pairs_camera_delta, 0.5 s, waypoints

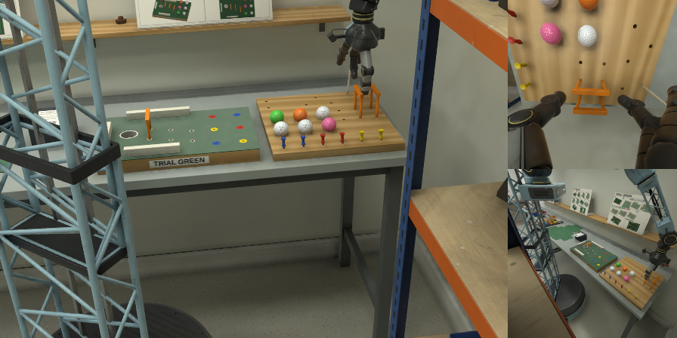R 313 -266 1896, 3 87 50, -12 -49 86, 93, tips 0 -60 176, 30 124 157, 0 57 178, -30 124 157. Base. Camera 832, -3 -87 -50

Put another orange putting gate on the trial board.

position x=+0 y=+20 z=+12 rotation rx=-0.1 ry=+0.1 rz=+0.1 grip=-7 thumb thumb_x=+0 thumb_y=+5 thumb_z=+0 index index_x=+0 index_y=+0 index_z=+0 middle middle_x=+0 middle_y=-5 middle_z=+0 ring ring_x=+0 ring_y=+0 ring_z=+1 | base forward=+1 left=+0 turn_left=+0.0
